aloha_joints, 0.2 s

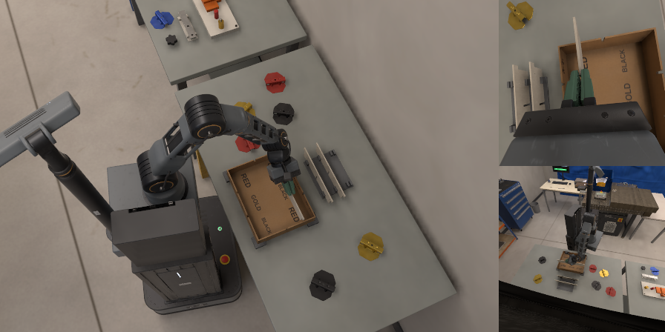R joints 84 27 120 -69 52 -43, -32 -419 122, -72 -18 -67, -23 97 -1, 3. Torso joints 533. Base. Camera -542 -162 1613, 38 -8 -92, -18 -98 2
[1.459, 0.471, 2.092, -1.201, 0.910, -0.746, 0.04, 0.533, 0.000, 0.000, 0.000]

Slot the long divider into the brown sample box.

[1.475, 0.394, 2.230, -1.236, 0.884, -0.693, 0.00, 0.533, 0.000, 0.000, 0.000]
